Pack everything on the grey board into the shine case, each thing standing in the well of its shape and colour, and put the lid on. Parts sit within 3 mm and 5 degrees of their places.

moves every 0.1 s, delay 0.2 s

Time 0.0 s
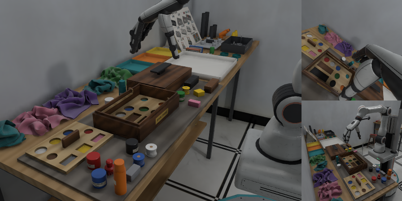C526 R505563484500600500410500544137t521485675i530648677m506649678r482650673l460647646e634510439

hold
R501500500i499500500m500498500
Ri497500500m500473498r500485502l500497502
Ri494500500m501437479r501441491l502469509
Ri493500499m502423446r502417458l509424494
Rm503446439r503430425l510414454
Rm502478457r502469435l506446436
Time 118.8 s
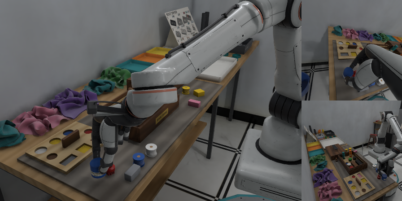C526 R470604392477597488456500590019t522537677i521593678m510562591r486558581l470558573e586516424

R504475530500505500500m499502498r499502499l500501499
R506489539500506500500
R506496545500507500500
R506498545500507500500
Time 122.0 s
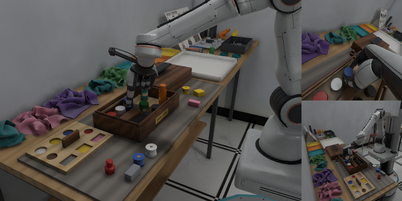C526 R483614492475597501509502600020t522538677i521593678m509564589r486560580l469559572e594511447

hold
R501501501
R501503501
R502503501
R502501501
hold
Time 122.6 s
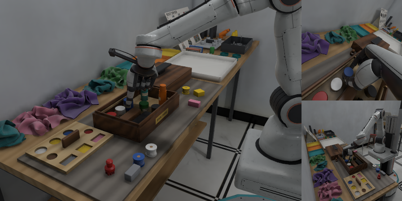C526 R483615492475597501509502600020t522538677i521593678m509564589r486560580l469559572e594511447

R501500501
hold
R501501500
hold
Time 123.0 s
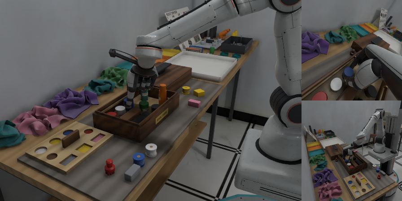C526 R483615493475597501509502600020t522538677i521593678m509564589r486560580l469559572e594511448

R501501500
hold
R501500500
R501501500
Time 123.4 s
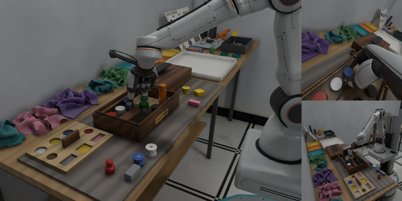C526 R483616493475597501509502600020t522538677i521593678m509564589r486560580l469559572e593511448

R501502500
R501502500
R501501500
Rt499510497r500501499
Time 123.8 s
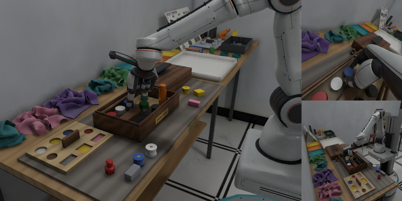C526 R483617492475597501510502600020t522538677i521593678m509564589r486560580l469559572e593512448

R501500501
hold
R501500501
R501500500
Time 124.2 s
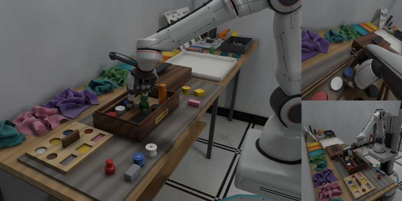C526 R483618493475597501509502600020t520538676i521593678m509564589r486561580l469559572e593512448

hold
hold
R501500500t501507499i501492498
Rt500502500i500497500
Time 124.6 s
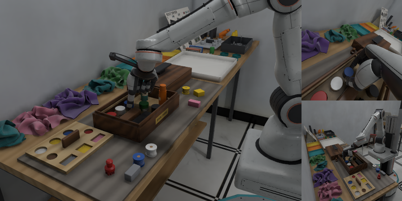C526 R483618493475597501509502600020t520538676i521593678m509564589r486561580l469559572e593512448

Rt500499500i500501500
Rt500499500i500502500
Rt500499500i500502500
R501499501t500498500i500502500
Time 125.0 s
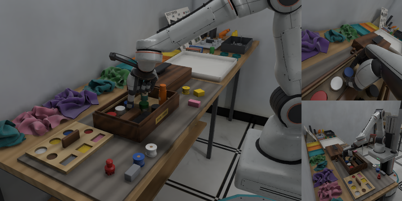C526 R483618492475597501509502600023t520536676i521594678m509564589r486561580l469559572e592512448

Ri500502500
hold
hold
Rt501501500i500502500m500498506r500500504l501498504
Rt501502500m500497510r500499506l500498504
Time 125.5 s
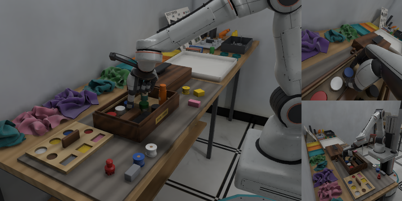C526 R483618493475597501509502600025t520534676i521597679m509564589r486561580l469559572e592512448

Rm500497507r500498504
Rm500499504r500499503l500499502
Rm500500503r500500503l501500502
R501496500r500500503l501500502
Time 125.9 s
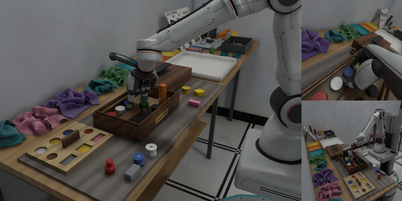C526 R483618493475597501509502600023t521535676i521599679m509560598r486559585l469557577e592512448

R502491500t501501500m500501502r500500503l501500502
R502484500m500501502r500499502l500500502
R502479500m500501502r500499502l500500502
R503475499m500501503r500499502l500500502
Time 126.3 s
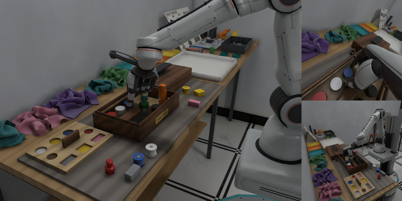C526 R484615493475597501509502600023t521536676i522599679m509561600r486559589l469557579e594511447

R503473498t500499500i500499499m500500503r500500503l500500502
R498473494500497499500m500500503r500500503l500500502
R492474488500493498500m500500503r500499502l500500502
R485483480500489498500m500501502r500499502
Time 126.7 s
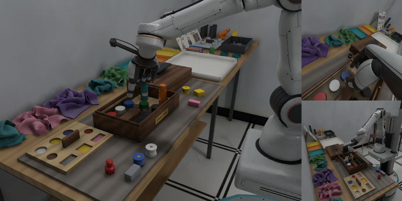C526 R483602491475597500506502600023t521535676i522598678m509561604r486558592l469557582e599510447

R480492474500485497500l501499501
R477497472501484496500l501499501
R476497471501483497500
R476498471500483497500l500499501
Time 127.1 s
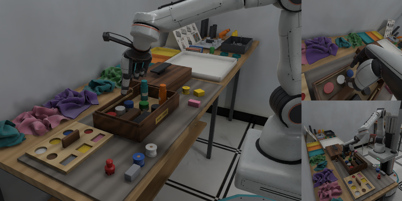C526 R475599481481598497488501599024t521535676i522598678m509562605r486557594l470556584e596511446

R477498471500483497500t500502500i500499500
R477497470501483498500
R476496469501483498500t500505499i500495499m500500498r500500497l501501498
R476496470501483498500t500501500i500497500m500500501r499500500l501500500
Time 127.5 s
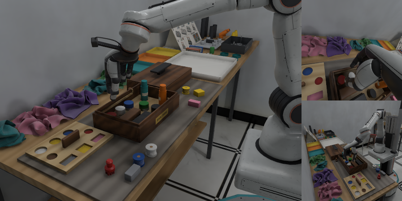C526 R463598466488599494460500592022t521537676i522598678m509562605r486557594l469555585e590512444

R477497471501483498500t500502500m499500500r500500499
R477497470501483498500t500499501i499501501m500500501r500500501
R477497469501483498500t500499500
R477497470502484499500t500503499i500496499m500500499r500500499l500500499
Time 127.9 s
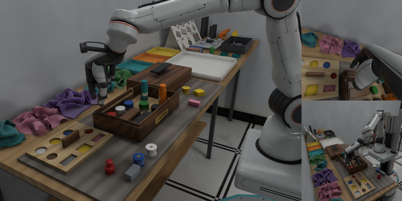C526 R454597455494600495440501580019t521538676i522596678m509562605r486557593l470555584e583515442

R476497469502483499500t500502500i500497500m500500501r500500501l500500501
R476498470502483499500t500502500i500497499m499500500r500500501l500501500
R478501472502484499500t500504499i500495499m500500498r500501498l500501498
R483512477501487499500t500500501i500499500m500500501r500501500l501500500
